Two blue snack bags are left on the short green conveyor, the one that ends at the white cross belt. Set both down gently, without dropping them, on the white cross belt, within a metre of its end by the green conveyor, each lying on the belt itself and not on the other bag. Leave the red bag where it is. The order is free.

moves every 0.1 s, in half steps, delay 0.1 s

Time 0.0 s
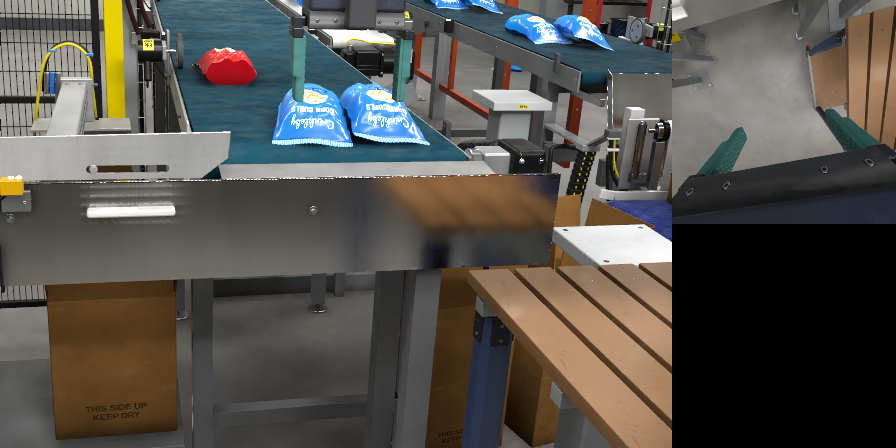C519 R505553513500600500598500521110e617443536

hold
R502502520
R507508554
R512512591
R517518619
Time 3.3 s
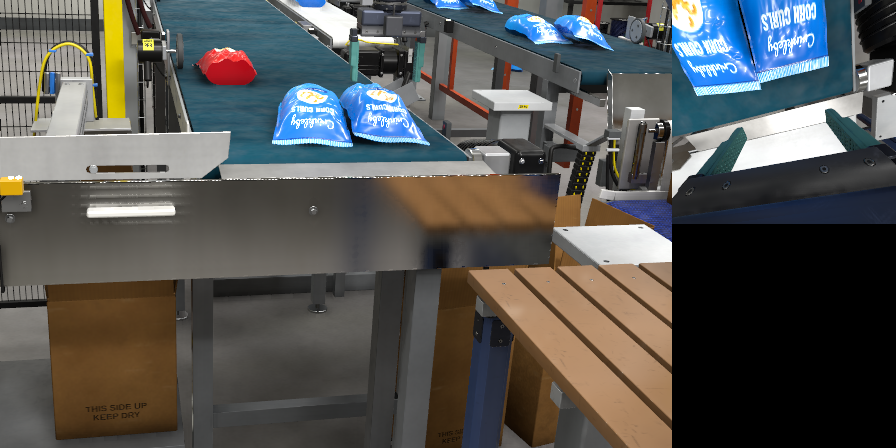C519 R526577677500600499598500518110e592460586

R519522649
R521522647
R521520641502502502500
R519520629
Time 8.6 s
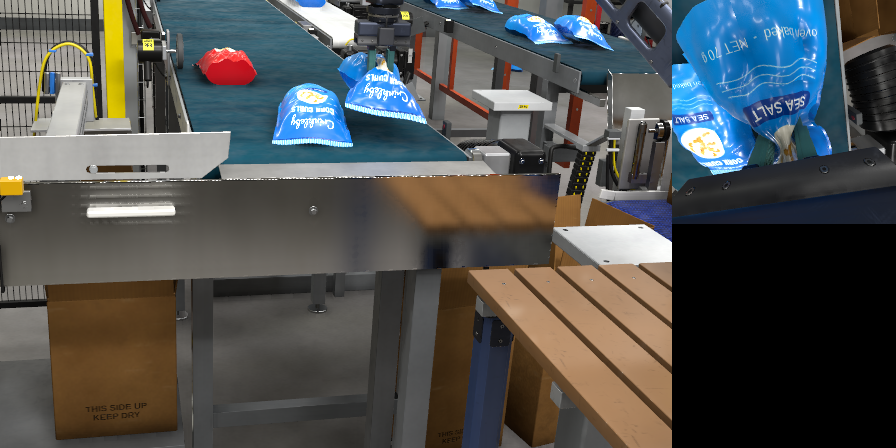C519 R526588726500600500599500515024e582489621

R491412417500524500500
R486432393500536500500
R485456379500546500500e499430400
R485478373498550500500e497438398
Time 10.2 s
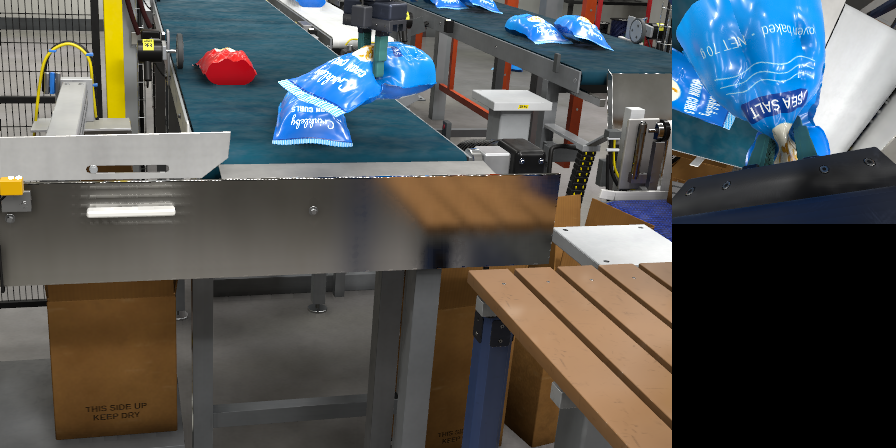C519 R518572656500600500570500428024e588457569

R484502369500554500500e521476424
R485508371500554500500
R485522373500552500500
R485548381500548500500
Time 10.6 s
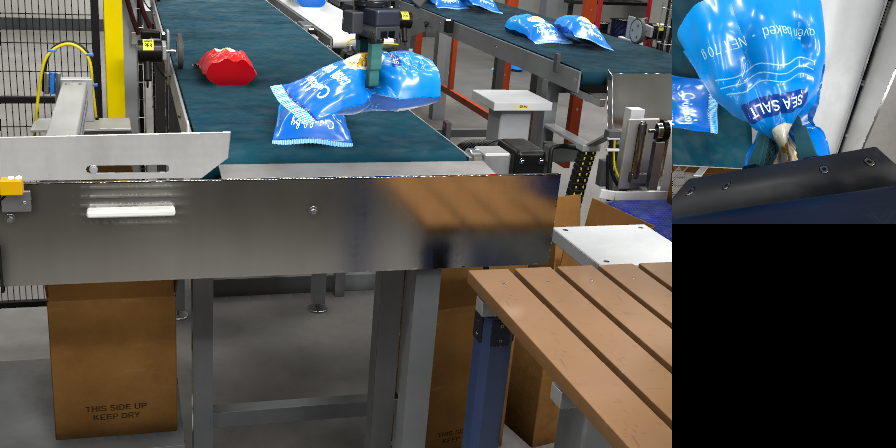C519 R515572635500600500546500411024e592453557

R488578393498540500500
R491608418498528500500
R495624444500516500500
R497622470
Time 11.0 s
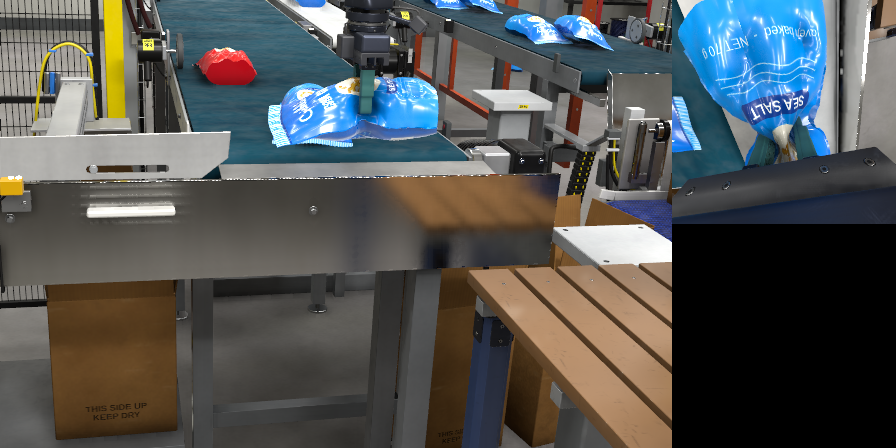C519 R513582618500600500525500403024e590453549

R501608486
R499584494
R500566498
R500552500
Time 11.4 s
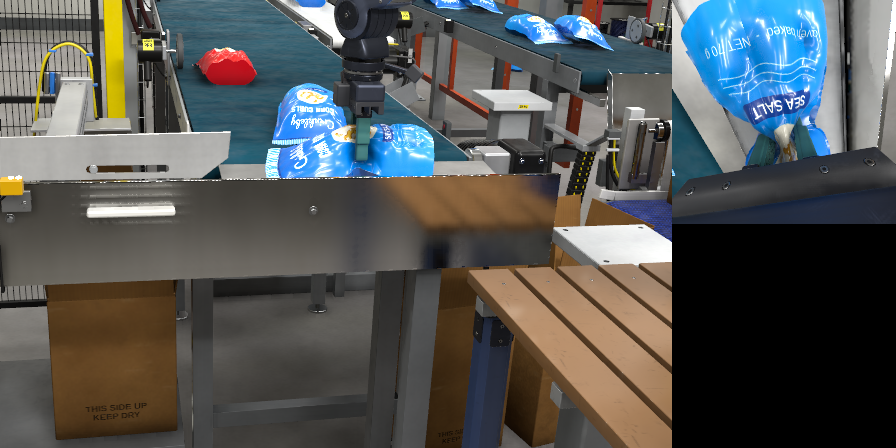C519 R513600614500600500522500402024e581458550

R500544500500500500531
hold
R500510500500500500540
R500496500500500500540
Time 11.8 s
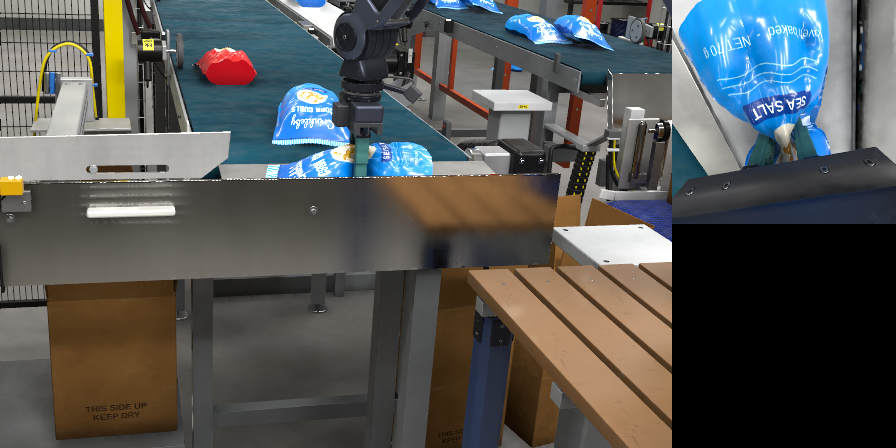C519 R513607614500600500522500402034e577461552

R500488500500500500540
R500482500500500500536
R500482500
hold
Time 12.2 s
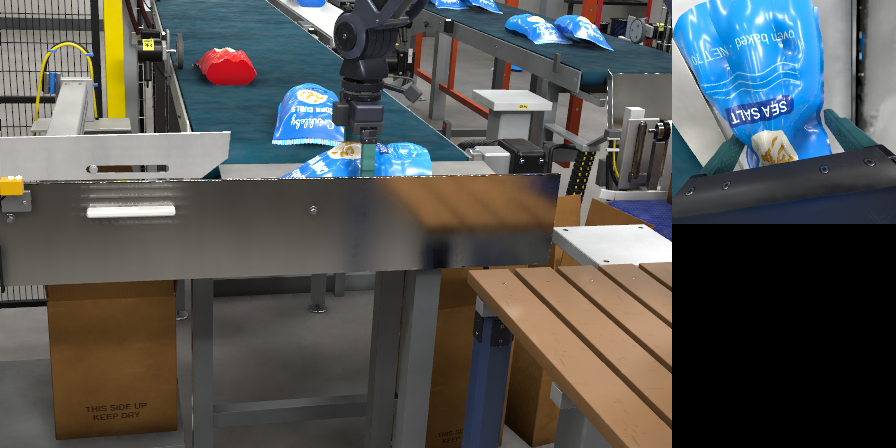C519 R513606614500600500521500402110e578461551

R500492500
hold
hold
hold
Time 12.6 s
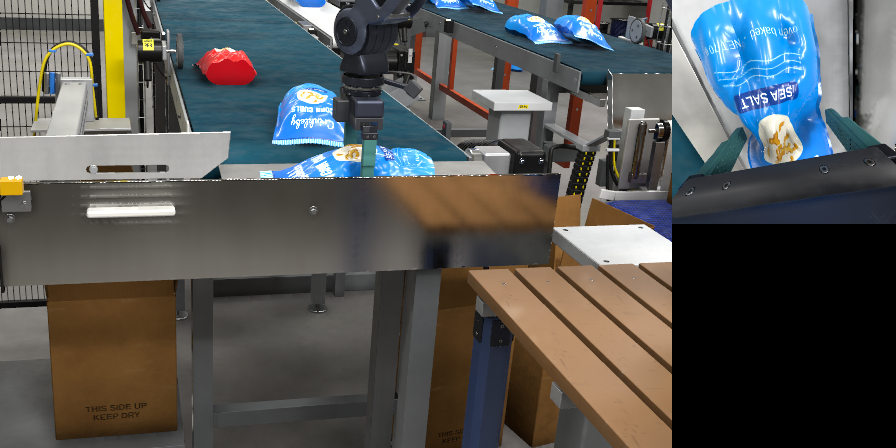C519 R513605614500600500521500402110e578460551

hold
hold
R500466500
R500432502
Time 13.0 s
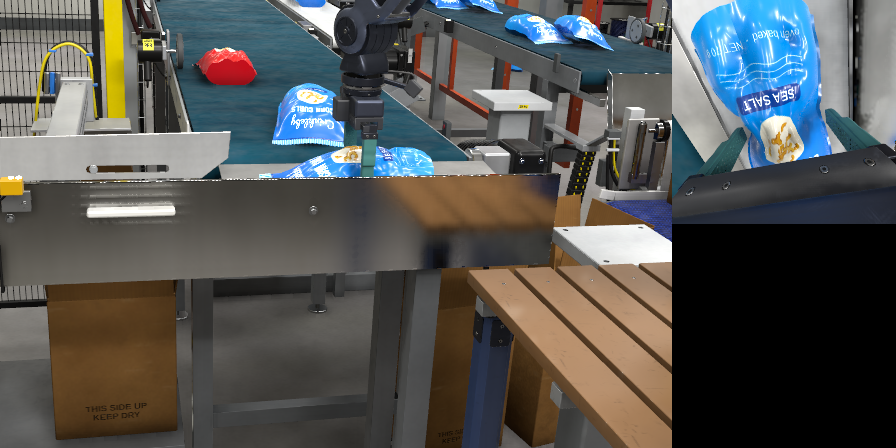C519 R513604614500600500521500402110e579460551

R496398518500494500500e549470488
R491386539500488500500e546474500
R484400568500474500500e526486520
R480426590500462500500e504500540
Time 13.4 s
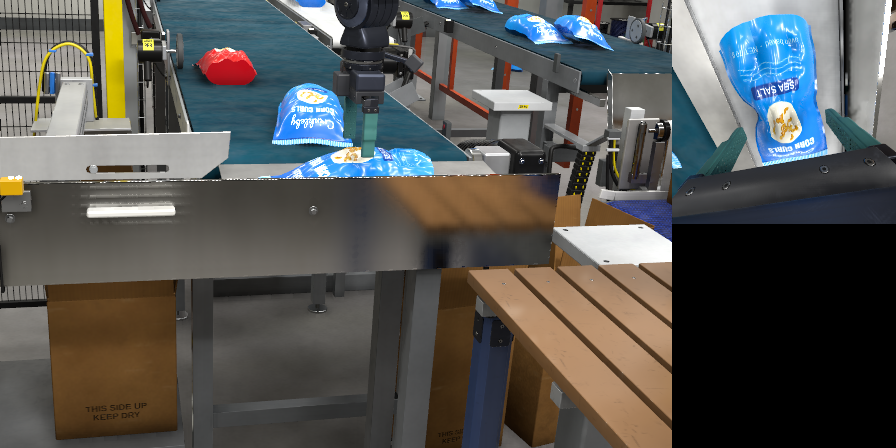C519 R512592617500600500524500403110e585456550

R477456604500454500500
R476476611500450500500
R476490613500448500500
R476498613500446500500
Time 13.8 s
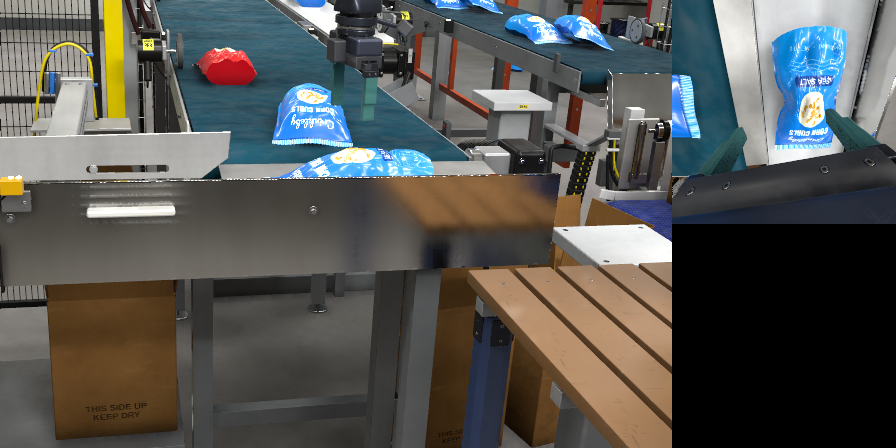C519 R509582631500600500544500410110e584457557

R476500613500446500500
R474502613500446500500
R474502613500446500500
R474502615500446500500
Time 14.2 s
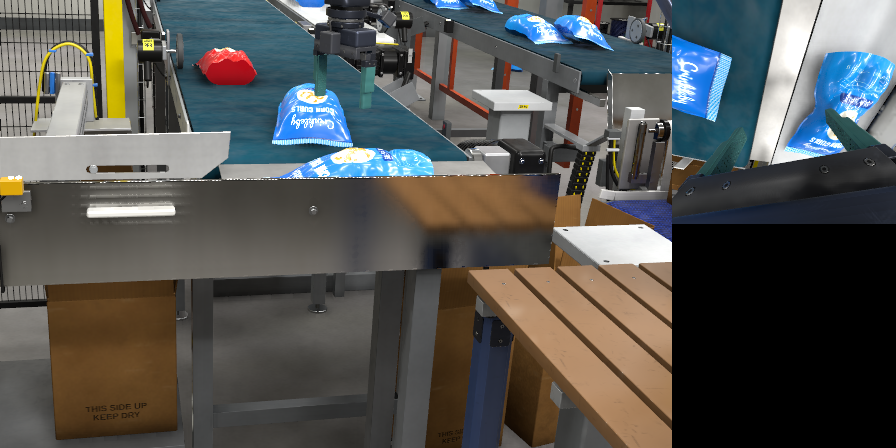C519 R505582649500600500568500427110e579462568

R474502615500448500500
R476502615500448500500
R476502613500448502500
R476502613500446502500
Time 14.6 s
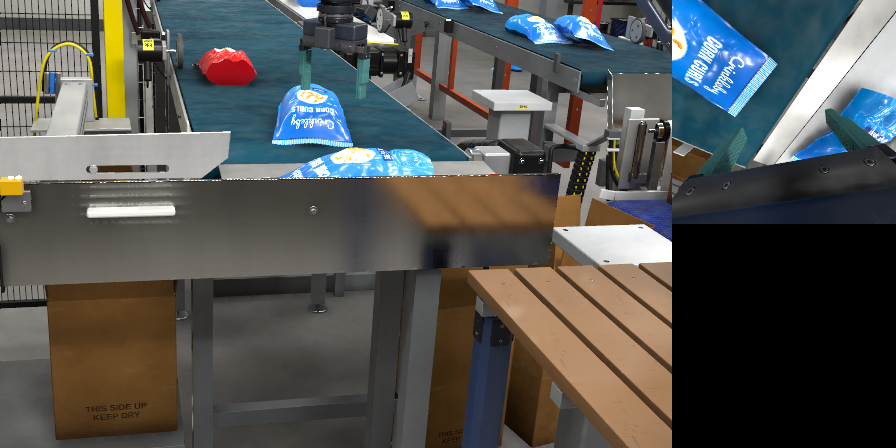C519 R501583666501600500586499450110e574469581

R474502613500446502500e477558582
R474502615500446500500
R474502615500446500500
R474502617500450500500
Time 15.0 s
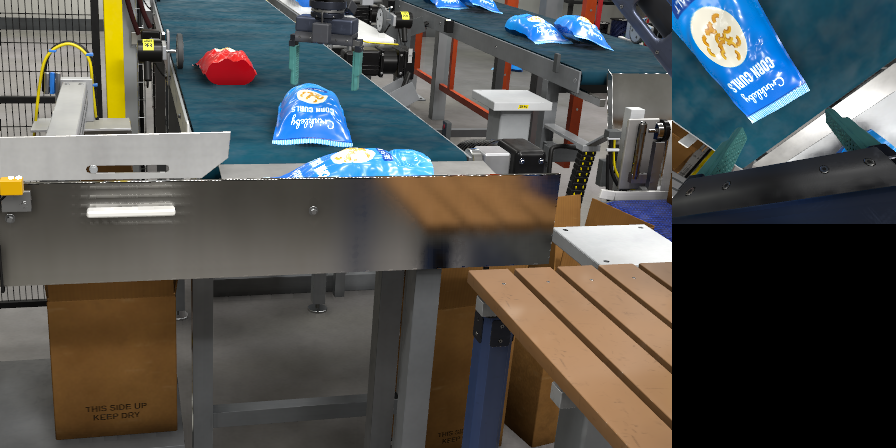C519 R497583684500600500597500477110e571478595

R474502617500458500500
R475502609500470502500
R483502580502482502500
hold
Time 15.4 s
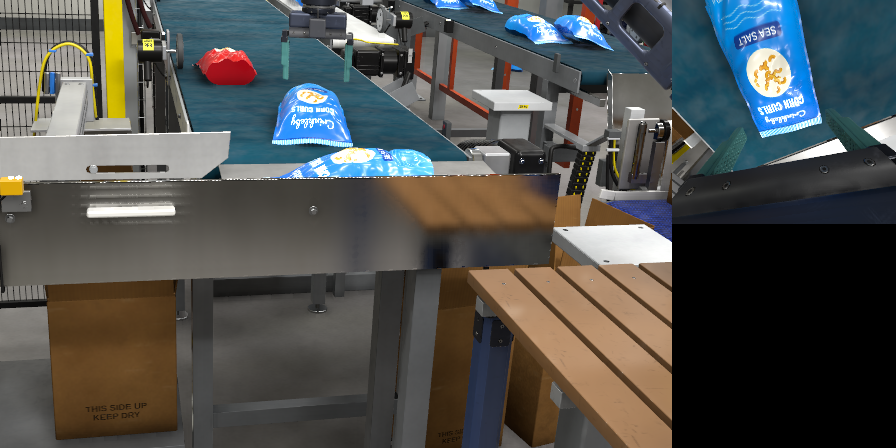C519 R492583702500600499600500501110e568490609

hold
R499500506500498500500
hold
hold
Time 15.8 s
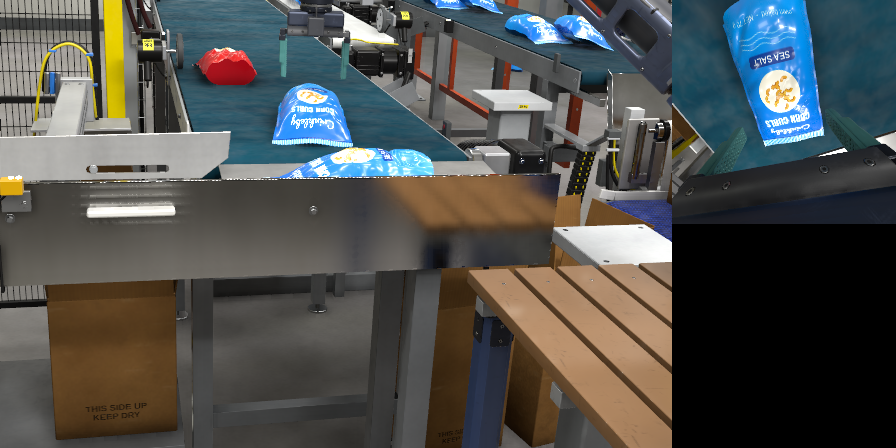C519 R491583708500600500600500505110e568494613

hold
R500526526
R500552550500502500500
R502584564
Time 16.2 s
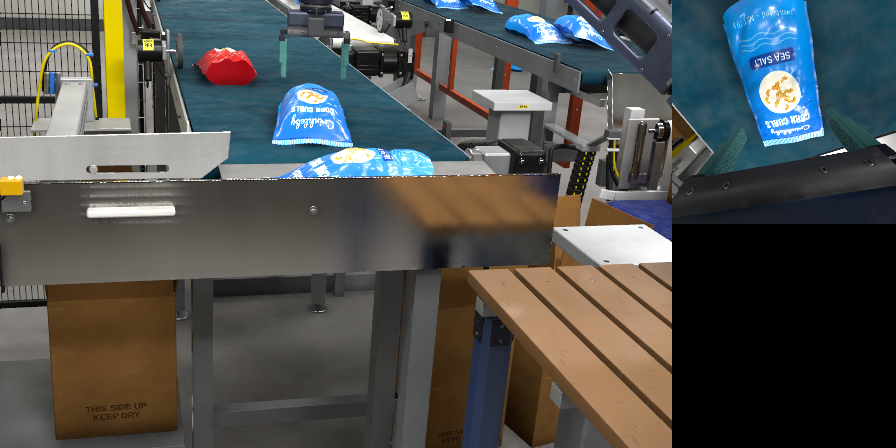C519 R491584708500600500600500505110e567495614

R503596558500504500500
R501592538
R500582522
R501568510
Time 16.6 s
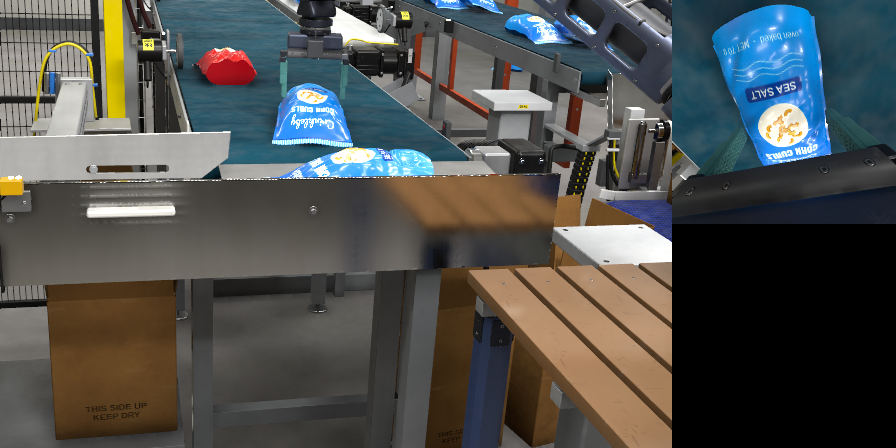C519 R491597717500600500600500504110e565506621

R500560504500500500460
R500548500500500500490
R500538498500500500490
R500526498500500500490
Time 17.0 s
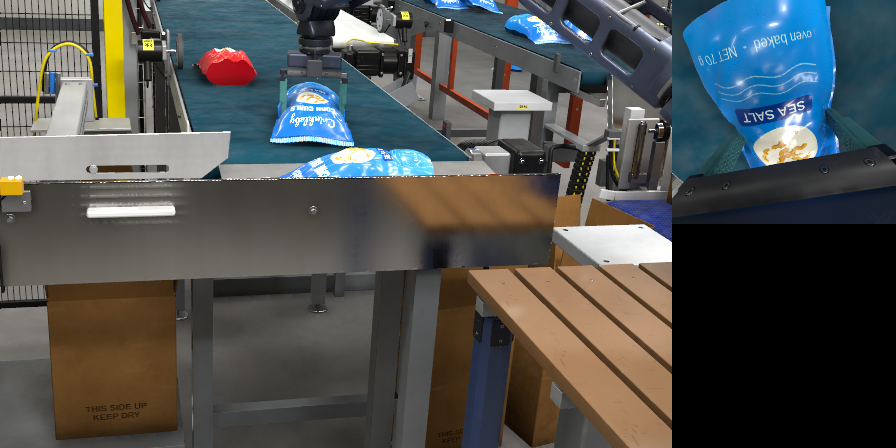C519 R491606719500600500600500503110e564510624

R500518498500500500490
R500514500500500500490
R500512500500500500490
R500512500500500500490
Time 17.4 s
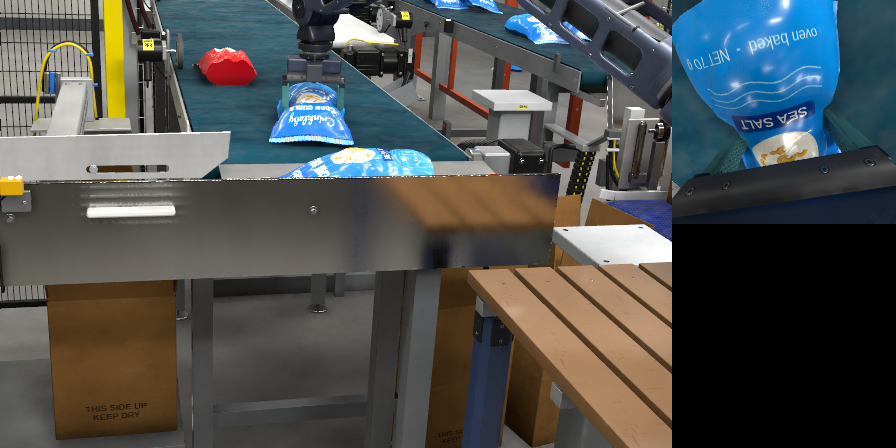C519 R491608718500600500600500504100e563510624

R500512498500500500490
R500512498500500500490
R500508498500500500490
R500494498500500500490
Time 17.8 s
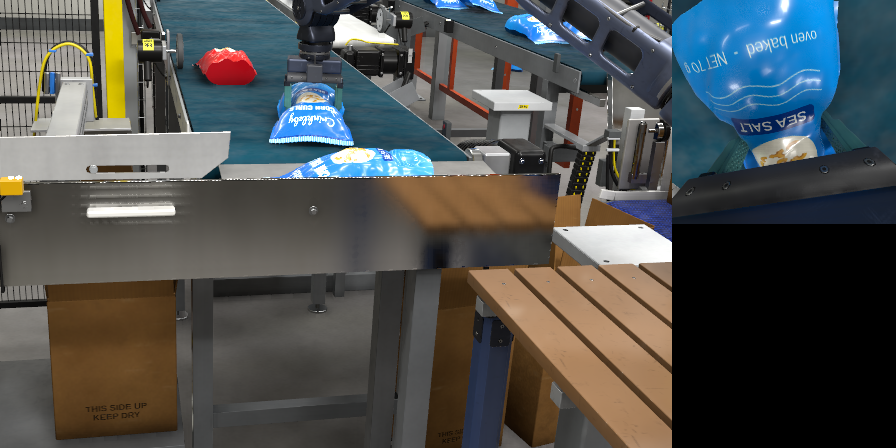C519 R492608719500600500600500504087e563510624

R500478498500500500490
R500450498500500500490
R500424498500500500490
R500408498
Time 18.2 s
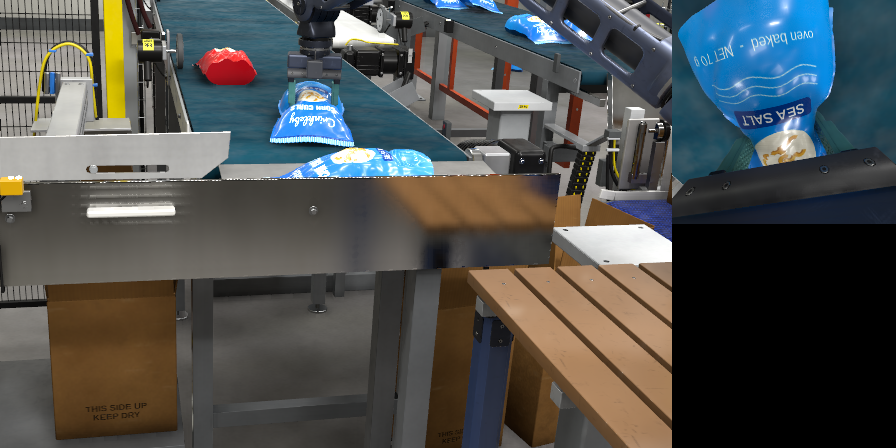C519 R492605719500600500600500504075e564509623

R500404498500500500490
R500428500500500500490
R500458500500500500490
R500482500498500500490
